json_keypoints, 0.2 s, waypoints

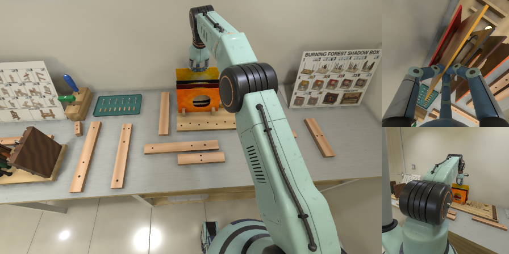R 711 210 228, 22 2 -98, -97 -9 -22, 1, tips 0 -10 144, 6 5 142, -5 5 143. Base. Camera 40 213 742, 54 3 -84, 5 -100 0
{"arm": {"points": [685.0, 207.1, 345.3, 721.5, 210.7, 230.6, 701.4, 208.9, 226.0], "thumb": [0.0, -10.4, 144.2], "index": [5.9, 4.6, 142.3], "middle": [-5.2, 4.8, 142.7]}, "base": [0.0, 0.0, 0.000]}

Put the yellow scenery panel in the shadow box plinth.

{"arm": {"points": [684.7, 207.7, 347.5, 721.1, 211.3, 232.8, 701.6, 209.5, 228.3], "thumb": [0.0, 1.4, 137.3], "index": [-6.0, -3.5, 134.0], "middle": [7.3, -3.8, 133.8]}, "base": [0.0, -0.2, 0.000]}
